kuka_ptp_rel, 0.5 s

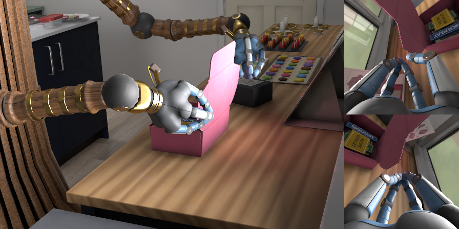R joints 60 39 -68 85 92 -63 26, 788 -200 971, 40 81 -43, 90 -44 0, 0, tips 0 -8 180, 10 1 181, -1 9 181, -11 0 179. L joints 58 42 -66 79 96 -66 21, 798 227 972, 37 -83 -42, -91 -40 0, 24, tips 0 32 179, 8 3 180, 0 -11 182, -9 2 180. Torso joints 418. Base. Camera 1202 -1338 1411, -38 86 -34, 92 39 -5

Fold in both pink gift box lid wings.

L: GRIP(0.2)
L: SET_thumb({thumb_x 0.0, thumb_y -8.9, thumb_z -0.5})
